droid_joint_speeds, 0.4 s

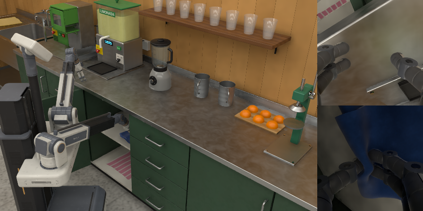R joints -59 75 268 -16 -36 -147, 506 515 546, 47 47 -75, -65 -40 -65, 4, tips 0 -15 146, 12 6 146, -12 6 145. L joints 90 124 71 14 -108 -160, 109 641 953, 23 26 -94, -25 95 20, 52, tips 0 36 145, 12 -34 147, -12 -34 146. Torso joints 397. Camera 628 -1809 2073, 2 87 -49, 100 -2 1

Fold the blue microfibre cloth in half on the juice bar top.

[0.01, 0.04, -0.001, 0.01, 0.01, -0.01, 0.63, 0.000, -0.062, 0.008, 0.000, 0.064, 0.005, 0.000, 0.060, 0.004, 0.00, 0.00, 0.000, 0.00, 0.00, 0.00, 0.58, 0.000, 0.000, 0.000, 0.000, 0.000, 0.000, 0.000, 0.000, 0.000, 0.000]
